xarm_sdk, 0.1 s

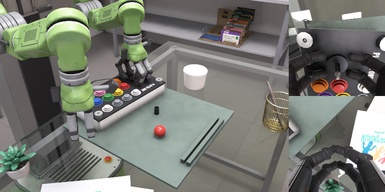R 461 -261 113, -3 -2 -100, 73 -68 -1, 0, tips 18 -6 148, 18 2 144, -18 6 146, -18 -3 146. L 358 99 51, 0 0 -100, 98 -17 0, 36, tips 18 26 131, 18 -26 131, -18 -26 131, -18 26 131. Base. Camera 871 -600 551, -47 69 -55, 84 55 -2
right.set_servo_cartesian([461.1, -261.4, 112.9, -179.6, 1.9, 46.9])
right.set_gripper_position(0)
right.move_thumb(18.1, -6.4, 147.7)
right.move_index(18.4, 2.1, 144.5)
right.move_middle(-18.4, 5.9, 146.1)
right.move_ring(-18.4, -3.3, 145.6)
left.set_servo_cartesian([358.1, 98.9, 51.0, -179.8, -0.1, 79.9])
left.set_gripper_position(244)
left.move_thumb(18.0, 26.2, 130.7)
left.move_index(18.4, -26.0, 130.9)
left.move_middle(-18.4, -26.2, 130.7)
left.move_ring(-18.4, 25.9, 130.7)
base.move(0.0, 0.0, 0.0)

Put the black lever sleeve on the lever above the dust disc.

right.set_servo_cartesian([461.0, -261.4, 113.0, -179.6, 1.9, 46.9])
right.move_thumb(18.3, 5.5, 142.0)
right.move_index(18.4, -8.4, 139.9)
right.move_middle(-18.4, -6.4, 140.5)
right.move_ring(-18.4, 8.7, 140.3)
left.set_servo_cartesian([358.8, 99.7, 56.6, -179.7, -0.1, 79.9])
left.set_gripper_position(248)
left.move_thumb(18.0, 26.1, 130.7)
left.move_index(18.4, -26.2, 131.0)
left.move_middle(-18.4, -26.3, 130.6)
left.move_ring(-18.4, 26.7, 130.7)
base.move(0.1, 0.0, 0.0)
